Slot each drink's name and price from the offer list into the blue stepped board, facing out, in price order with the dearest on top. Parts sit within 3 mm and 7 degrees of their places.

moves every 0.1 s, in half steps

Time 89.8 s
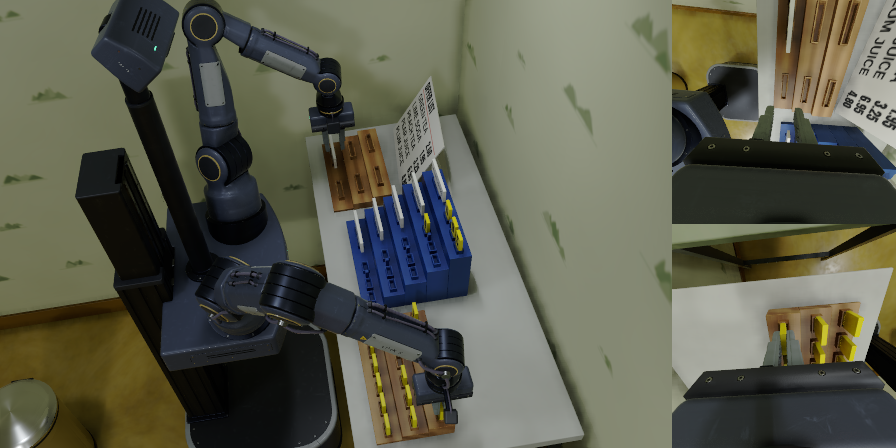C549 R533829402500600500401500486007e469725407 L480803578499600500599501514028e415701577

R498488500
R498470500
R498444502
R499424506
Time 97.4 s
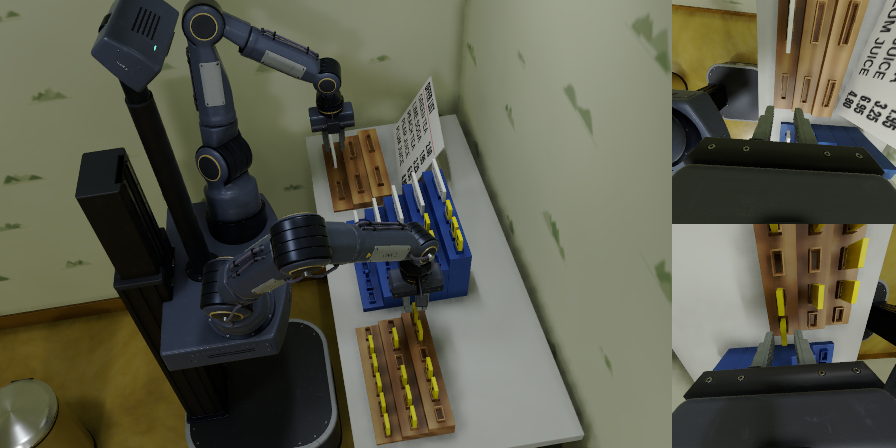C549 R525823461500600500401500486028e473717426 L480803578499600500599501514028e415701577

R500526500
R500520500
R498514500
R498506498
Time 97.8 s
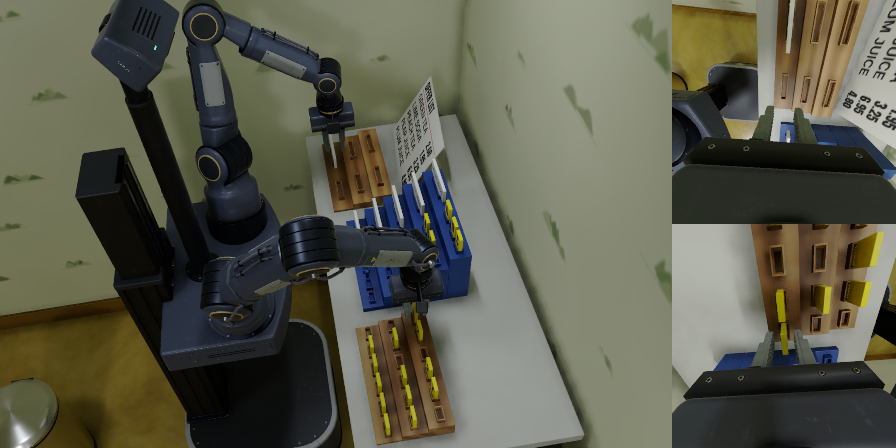C549 R525828461500600500401500486028e476719427 L480803578499600500599501514028e415701577

R498502500
hold
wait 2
R498498500500500500472
hold
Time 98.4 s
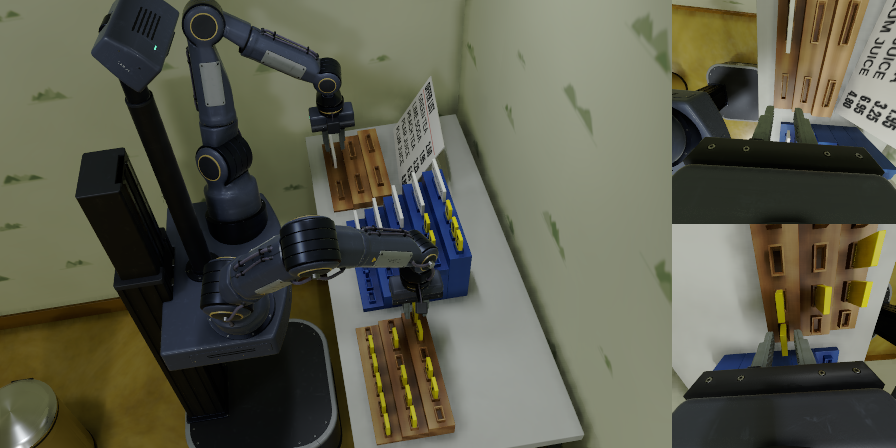C549 R525829461500600500401500486028e476719427 L480803578499600500599501514028e415701577

hold
hold
hold
hold
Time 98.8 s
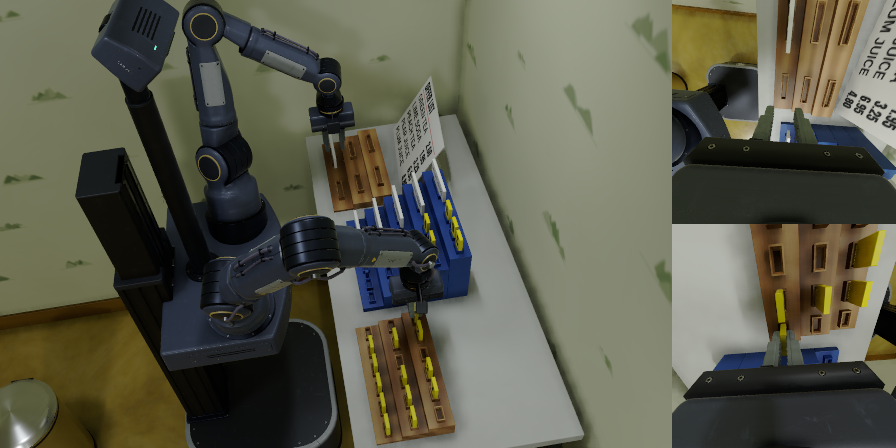C549 R525829461500600500401500486007e476719427 L480803578499600500599501514028e415701577

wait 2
R498490498
R500474498
R500454502
R503438508
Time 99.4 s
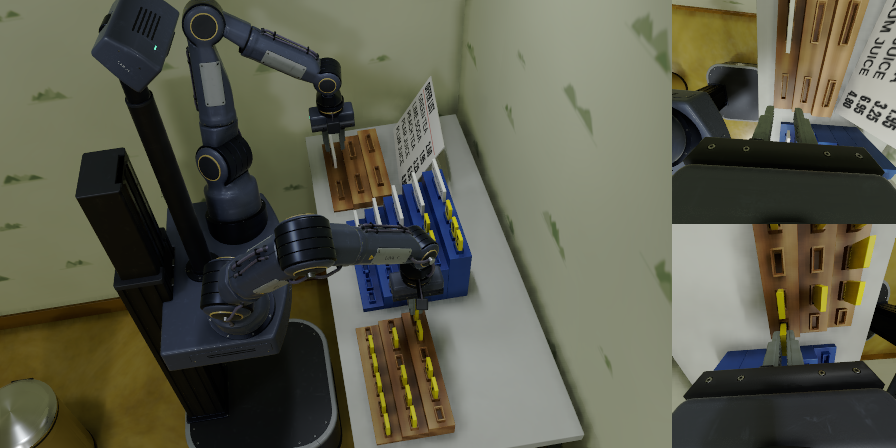C549 R525824461500600500401500486007e473717426 L480803578499600500599501514028e415701577

R509430521
R519430538
R528434553
R534442565
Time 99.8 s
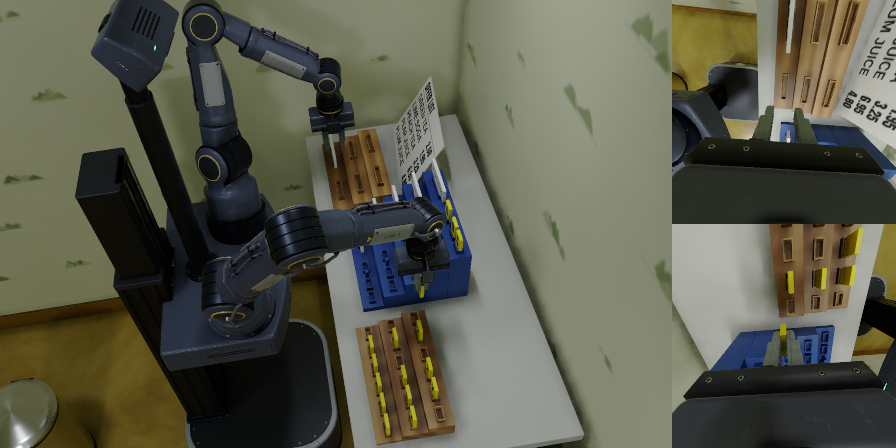C549 R529809469500600500401500486007e471715429 L480803578499600500599501514028e415701577

R534448570
R536450570
R531464561
R523492544
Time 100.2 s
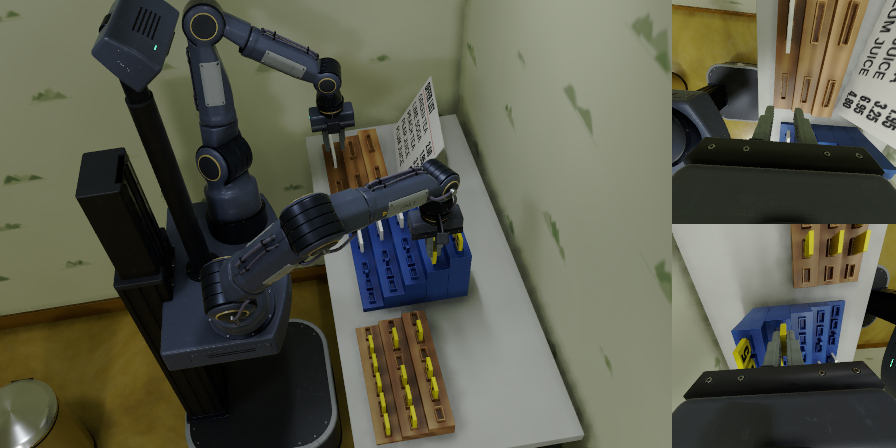C549 R537799484500600500401500486007e478717438 L480803578499600500599501514028e415701577

R513512525
R503518510
R498516500
R498512498
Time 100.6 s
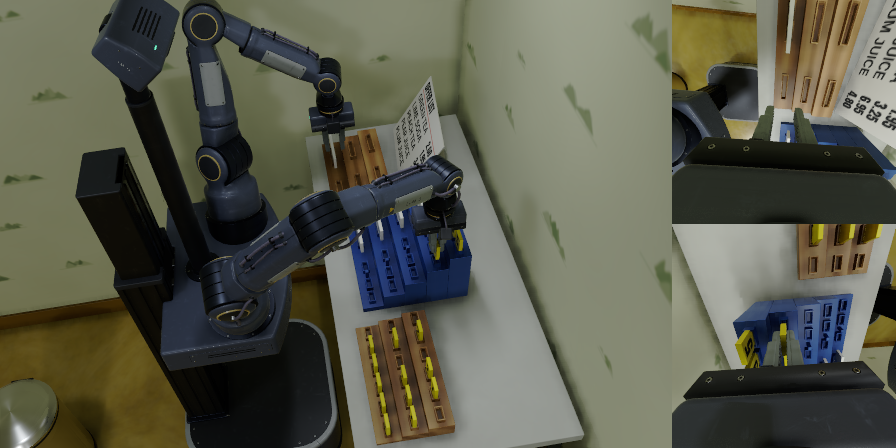C549 R539802487500600500401500486007e481719440 L480803578499600500599501514028e415701577

hold
R498502500
hold
hold
